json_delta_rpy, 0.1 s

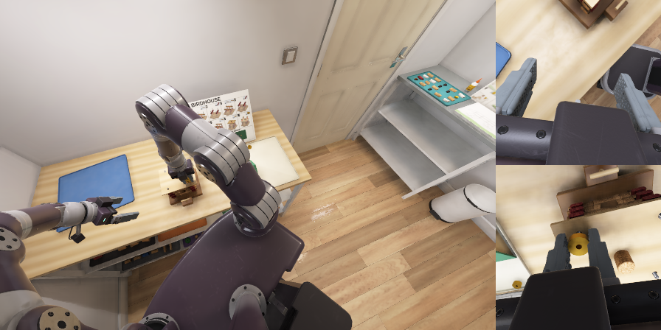R 432 -180 146, 0 0 -100, 57 82 0, 24. L 491 61 209, 2 -48 -88, -100 -4 0, 94. Base. Head -52 59. Camera -14 -54 885, 32 -41 -85, -79 -61 0

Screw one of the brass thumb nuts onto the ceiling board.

{"right": {"position": {"x": 0.2, "y": 0.3, "z": -1.9}, "grip": 0.00}}
